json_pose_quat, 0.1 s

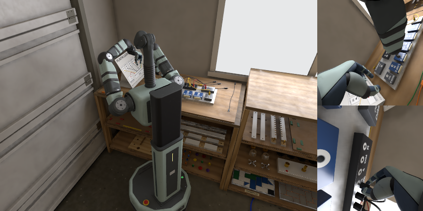R 361 -496 86, -45 -57 -69, 79 -61 -1, 2, tips 13 29 104, 13 49 105, 6 38 54, -8 36 47. L 456 -167 328, 0 0 -100, -30 95 0, 13, tips 13 -21 104, 13 -57 105, 5 -37 62, -9 -34 55. Base. Camera -857 584 996, 66 -47 -58, -59 -81 -3
{"right": {"position": [0.361, -0.496, 0.086], "rotation": [0.171, 0.822, 0.408, -0.358], "gripper": 0.002, "thumb": [0.013, 0.029, 0.104], "index": [0.013, 0.049, 0.105], "middle": [0.006, 0.038, 0.054], "ring": [-0.008, 0.036, 0.047]}, "left": {"position": [0.456, -0.167, 0.328], "rotation": [0.002, 0.151, -0.988, -0.002], "gripper": 0.013, "thumb": [0.013, -0.021, 0.104], "index": [0.013, -0.057, 0.105], "middle": [0.005, -0.037, 0.062], "ring": [-0.009, -0.034, 0.055]}, "base": [0.000, 0.000, 0.000]}

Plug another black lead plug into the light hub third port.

{"right": {"position": [0.361, -0.496, 0.081], "rotation": [0.171, 0.822, 0.408, -0.359], "gripper": 0.000, "thumb": [0.014, 0.037, 0.101], "index": [0.014, 0.042, 0.103], "middle": [0.005, 0.038, 0.053], "ring": [-0.008, 0.035, 0.048]}, "left": {"rotation": [0.001, 0.152, -0.988, -0.001], "thumb": [0.013, -0.021, 0.105], "index": [0.013, -0.058, 0.105]}}
